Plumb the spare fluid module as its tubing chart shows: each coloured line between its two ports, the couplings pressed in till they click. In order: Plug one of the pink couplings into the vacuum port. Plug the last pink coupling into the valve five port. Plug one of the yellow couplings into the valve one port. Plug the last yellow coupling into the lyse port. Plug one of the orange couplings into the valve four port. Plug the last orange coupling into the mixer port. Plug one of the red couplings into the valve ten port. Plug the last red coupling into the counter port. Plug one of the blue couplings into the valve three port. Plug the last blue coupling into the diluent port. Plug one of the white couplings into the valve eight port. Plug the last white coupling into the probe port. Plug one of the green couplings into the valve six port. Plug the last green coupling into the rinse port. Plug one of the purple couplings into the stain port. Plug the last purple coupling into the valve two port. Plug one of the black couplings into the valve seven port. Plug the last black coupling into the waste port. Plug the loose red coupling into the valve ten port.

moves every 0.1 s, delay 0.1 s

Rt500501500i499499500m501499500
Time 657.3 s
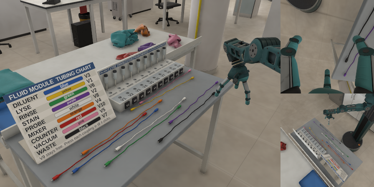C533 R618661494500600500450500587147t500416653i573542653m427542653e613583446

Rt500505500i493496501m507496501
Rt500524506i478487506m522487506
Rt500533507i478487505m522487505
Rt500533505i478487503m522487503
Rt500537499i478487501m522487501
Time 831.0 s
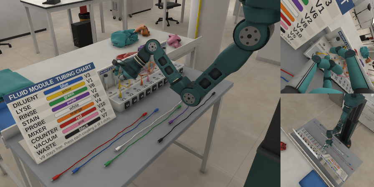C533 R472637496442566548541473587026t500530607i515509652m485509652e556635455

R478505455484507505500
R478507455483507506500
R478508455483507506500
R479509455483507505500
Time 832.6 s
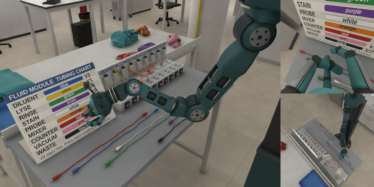C533 R444651434435576512566547559026t500530607i515509652m485509652e554638433

hold
R500505500e500505500
R500513500e500513500
R500520500e500520500
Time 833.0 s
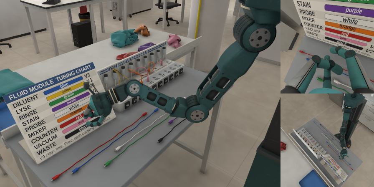C533 R444652434435575512566547559026t500530607i515509652m485509652e554639433

R500521501e500522500
R500517501e500519500
R500509500e500511500
hold
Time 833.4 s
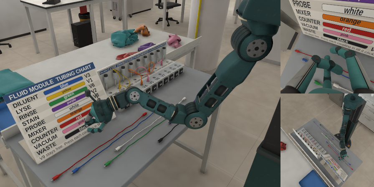C533 R444660434435575512566547559026t500530607i515509652m485509652e554647433

R500500500
hold
hold
R496504491496500500500
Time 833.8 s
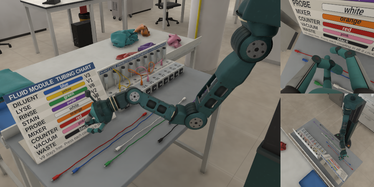C533 R443660434435575512566547559026t500530607i515509652m485509652e554648433

R490508480492500499500
R484511468488500498500
R481513461485501498500
R479514457483502498500
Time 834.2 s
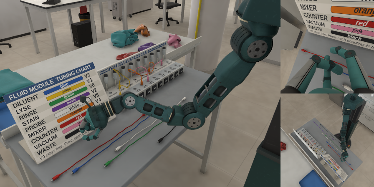C533 R439664424437577502567553552026t500530607i515509652m485509652e551646432

R479515456482502498500
R481515457483501498500
R482515459485502498500
R485516467488502499500
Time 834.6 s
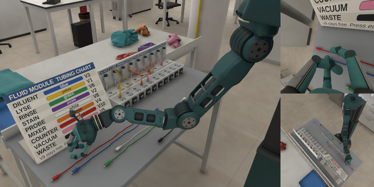C533 R430670405439578484570562536026t500530607i515509652m485509652e544642427

R488517475492501500500
R492515485495500500500
R495511491
R498506497
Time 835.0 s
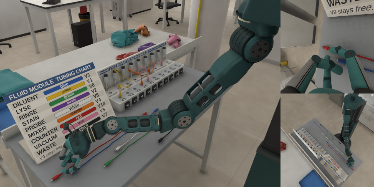C533 R425677395440576476571565528026t500530607i515509652m485509652e538638423

hold
hold
hold
R500500500
R496503498500499499500
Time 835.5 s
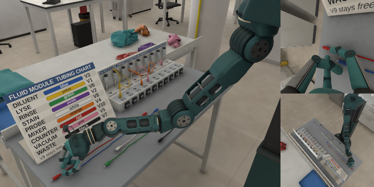C533 R425678395440576476571565528026t500530607i515509652m485509652e537637423

R490508496500497499500
R487511496500496500500
R490512497
R495511498500499500500
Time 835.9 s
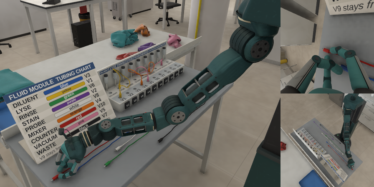C533 R421681393441577474570564531026t500530607i515509652m485509652e531632422

R499509499
R501508500
Ri503502502m498501502
Ri505503502m497502503
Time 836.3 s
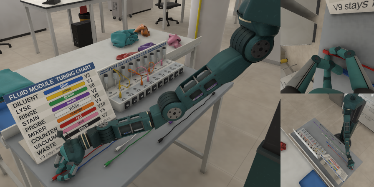C533 R420683393441576473570565531024t500530607i513508651m486508651e527627422

Ri507504503m495503504
Ri509505504m493504505
Ri511506505m490506505
Ri484491492m516491491
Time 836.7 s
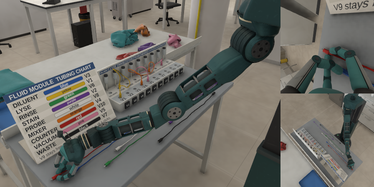C533 R420683393441576473570565531023t500530607i514508652m487507652e527627422

R501508501i482490490m519489488
Rm518490488
Ri491496495m512494493
Ri491496495
Ri491496495
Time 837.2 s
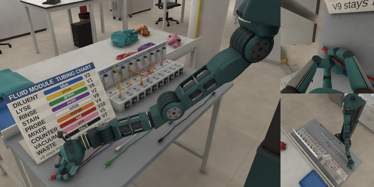C533 R420684393441576473570565531016t500530607i509505649m492505650e527627422

Ri492496496
Ri492497496
Ri492497496m511494493
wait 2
R502495500
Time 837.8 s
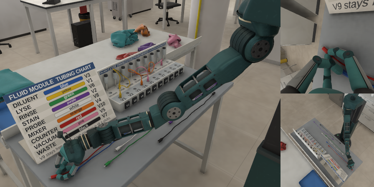C533 R420684393441576473570565531016t500530607i509505650m492505650e527627422

R502486500
R501476501t500500499
R502471502
R503478503t500499500
